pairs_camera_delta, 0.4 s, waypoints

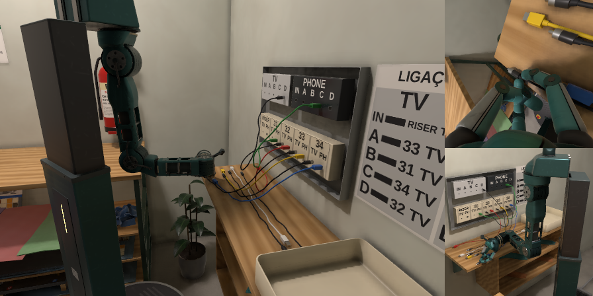R -85 116 1211, -7 48 88, 7 88 -47, 19, tips 0 30 106, 12 7 153, -8 5 151. Base. Camera 493, 1 -95 -30

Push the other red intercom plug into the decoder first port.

position x=-1 y=+2 z=+2 rotation rx=-0.1 ry=+0.4 rz=+0.6 grip=-4 thumb thumb_x=+0 thumb_y=+0 thumb_z=-1 index index_x=-17 index_y=-9 index_z=-11 middle middle_x=+19 middle_y=-11 middle_z=-15 | base forward=+0 left=+0 turn_left=+0.0
